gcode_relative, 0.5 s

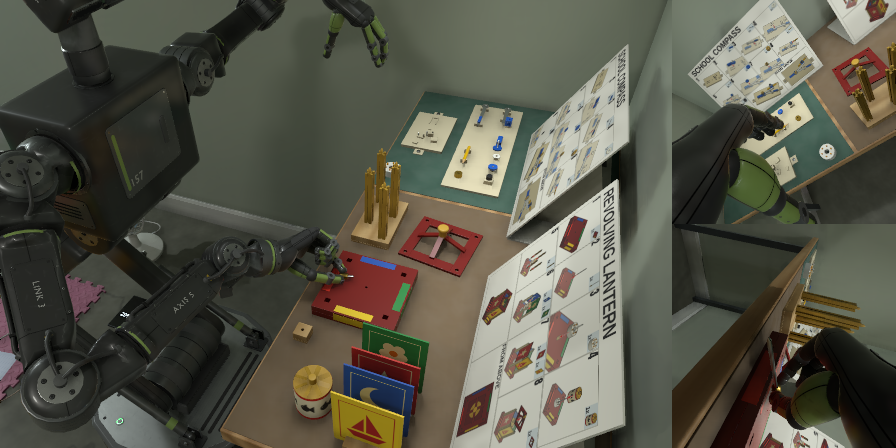R 469 2 818, 85 16 -50, -17 99 3, 0, tips 15 36 123, 16 58 124, 6 43 72, -10 40 64, -21 39 58. L 350 384 1057, 0 0 -100, -100 0 0, 96, tips 15 12 123, 21 -106 124, 4 -106 125, -13 -107 122, -28 -104 102. Base. Camera 747 -643 1540, -30 70 -65, 92 38 -2

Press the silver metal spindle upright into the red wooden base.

T1 G91 G1 X0.4 Y0.5 Z-1.1 A0.0 B0.0 C0.0 S8.5
T1 M100 (thumb) -0.2 -4.6 1.5
T1 M100 (index) -0.6 4.2 1.2
T1 M100 (middle) 0.0 -0.1 2.3
T1 M100 (ring) 0.2 -0.1 2.4
T1 M100 (little) 0.0 -0.1 1.7
